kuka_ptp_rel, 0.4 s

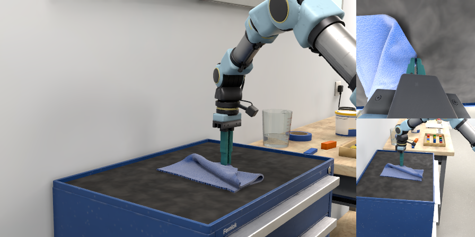R joints 59 43 -17 83 14 56 -26, 373 -706 975, 0 0 -100, -81 -59 0, 5. Torso joints 699. Camera 678 539 1297, -13 -98 -16, -99 13 1

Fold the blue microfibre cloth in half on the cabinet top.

PTP_REL {A1 -0.06, A2 -0.29, A3 0.00, A4 0.23, A5 -0.08, A6 0.04, A7 0.06}
GRIP(6.6)
